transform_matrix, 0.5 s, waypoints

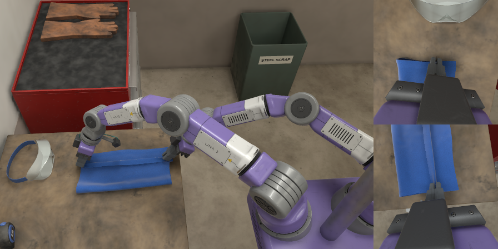R 338 438 930, -3 59 -81, 100 5 0, 3. L 331 743 931, -11 40 -91, 98 -13 -18, 4. Camera -391 485 1974, 64 -10 -76, -10 -99 5
right matrix: -0.043 0.999 -0.028 0.338 0.808 0.051 0.587 0.438 0.588 0.003 -0.809 0.930; gripper: 0.003
left matrix: 0.187 0.976 -0.112 0.331 0.909 -0.129 0.396 0.743 0.372 -0.176 -0.911 0.931; gripper: 0.004

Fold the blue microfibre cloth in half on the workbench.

right matrix: -0.046 0.999 -0.024 0.342 0.813 0.051 0.580 0.437 0.580 0.007 -0.814 0.930; gripper: 0.020
left matrix: 0.186 0.977 -0.099 0.333 0.905 -0.132 0.403 0.743 0.381 -0.165 -0.910 0.931; gripper: 0.018
